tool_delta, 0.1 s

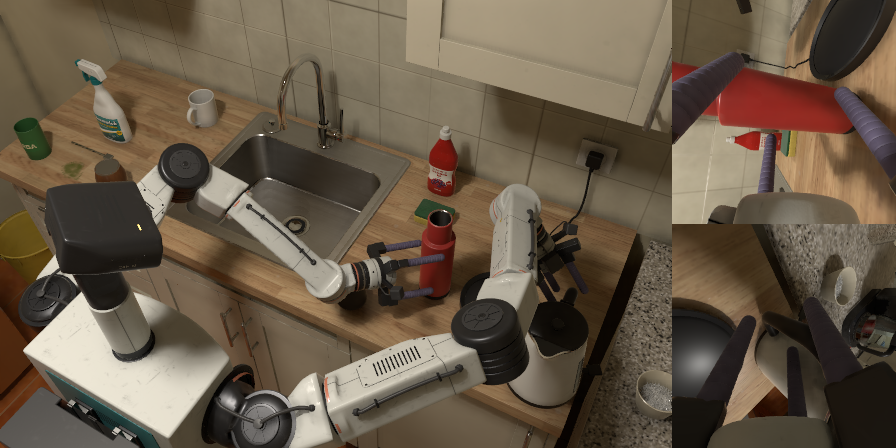R 428 1194 852, 50 81 -32, 84 -54 -6, 65. L 143 1202 957, 94 18 30, 1 85 -52, 116. Camera 1328, -4 74 67, 100 6 0

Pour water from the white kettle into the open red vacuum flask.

R501500527499501500500 L500499528500500500500
